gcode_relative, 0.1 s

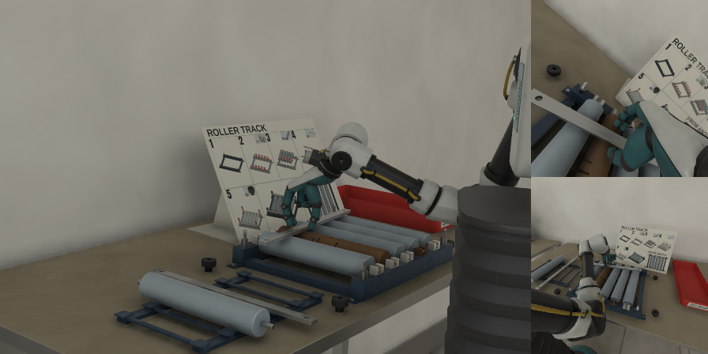R 477 -363 88, -1 -1 -100, 91 -43 0, 37, tips 15 21 124, 24 73 126, 6 73 126, -10 40 66, -22 40 59. Base. Camera 189 1366 532, 21 -96 -19, -97 -22 5

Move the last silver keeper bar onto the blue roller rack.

G91 G1 X-0.3 Y-1.1 Z0.1 A0.0 B0.0 C0.2 S33.8
M100 (thumb) 0.5 2.4 0.0
M100 (index) 0.0 -2.0 -0.5
M100 (middle) 0.0 -2.1 -1.0
